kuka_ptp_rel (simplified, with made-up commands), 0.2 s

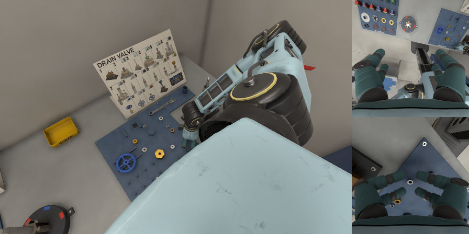R joints 45 80 -106 117 -136 45 120, 239 -345 20, 0 0 -100, -47 88 0, 16, tips 19 -16 109, 19 16 109, -19 16 109, -19 -16 109. L joints 157 42 -120 86 -44 113 -50, 394 240 641, 0 0 -100, 0 -100 0, 100, tips 19 58 131, 19 -58 131, -19 -58 131, -19 58 131. Torso joints 899. Base. Head -52 58. Camera 95 -55 727, 33 -42 -85, -79 -61 0

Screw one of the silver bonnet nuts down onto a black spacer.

R: PTP_REL {A1 2.02, A2 -2.38, A3 -3.66, A4 -2.67, A5 -0.85, A6 -1.74, A7 1.53}
R: GRIP(13.7)
R: SET_index({index_x 0.0, index_y -2.6, index_z -0.9})
R: SET_middle({middle_x 0.0, middle_y -1.7, middle_z -1.1})
R: SET_ring({ring_x 0.0, ring_y 1.3, ring_z -0.9})
L: PTP_REL {A1 -0.09, A2 0.12, A3 -0.07, A4 0.27, A5 -0.08, A6 -0.22, A7 0.05}
L: GRIP(99.6)
SET_torso({t1 1.6})
